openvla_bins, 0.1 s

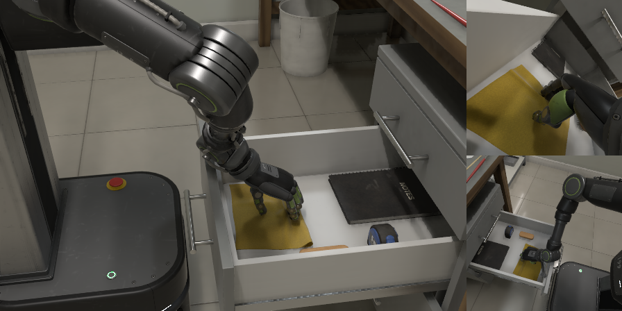R 89 106 1101, 4 82 57, 100 -7 2, 41, tips 16 22 113, 25 79 114, 6 78 114, -11 79 112, -28 80 98. Camera 752, -1 -81 -59

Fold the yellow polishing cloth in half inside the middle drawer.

128 128 128 128 128 128 124 128 128 128 128 128 128 128 128 128 128 128 128 128 128 128
